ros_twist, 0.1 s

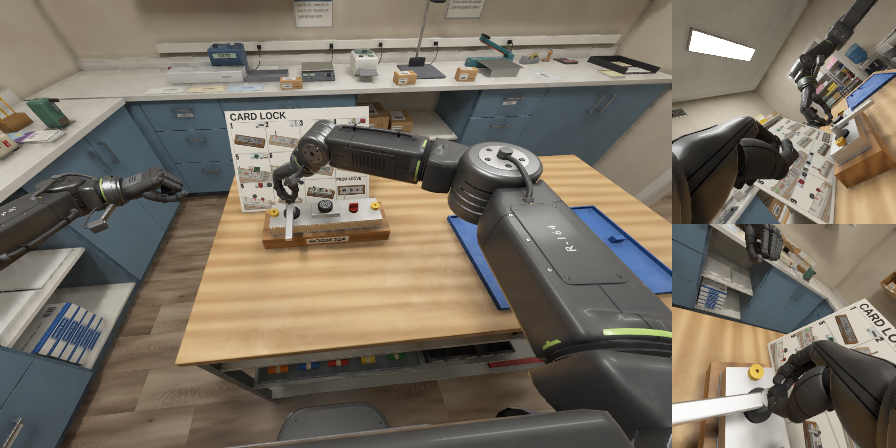R 601 79 143, -2 4 -100, 64 77 2, 15, tips 13 25 104, 20 51 105, 5 54 105, -8 36 47, -18 35 43. L 598 321 170, 29 -62 -73, -24 69 -68, 0, tips 29 -54 85, 17 -35 54, 4 -34 54, -8 -32 49, -19 -32 46. Base. Head -5 48. Camera 134 -4 550, 66 -6 -75, -9 -100 0

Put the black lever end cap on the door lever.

right_twist: {linear: {x: 0.000, y: 0.000, z: -0.004}, angular: {x: 0.00, y: 0.00, z: 0.00}}
right_gripper: {position: 0.000}
right_thumb: {thumb_x: 0.000, thumb_y: 0.000, thumb_z: 0.000}
right_index: {index_x: 0.000, index_y: 0.000, index_z: 0.000}
right_middle: {middle_x: 0.000, middle_y: 0.000, middle_z: 0.000}
right_ring: {ring_x: 0.000, ring_y: 0.000, ring_z: 0.000}
right_little: {little_x: 0.000, little_y: 0.000, little_z: 0.000}
left_twist: {linear: {x: 0.000, y: 0.000, z: 0.000}, angular: {x: 0.00, y: 0.00, z: 0.00}}
left_gripper: {position: 0.000}
left_thumb: {thumb_x: 0.000, thumb_y: 0.000, thumb_z: 0.000}
left_index: {index_x: 0.000, index_y: 0.000, index_z: 0.000}
left_middle: {middle_x: 0.000, middle_y: 0.000, middle_z: 0.000}
left_ring: {ring_x: 0.000, ring_y: 0.000, ring_z: 0.000}
left_little: {little_x: 0.000, little_y: 0.000, little_z: 0.000}
cmd_vel: {linear: {x: 0.000, y: 0.000}, angular: {z: 0.00}}
head: {pan: 0.00, tilt: 0.00}
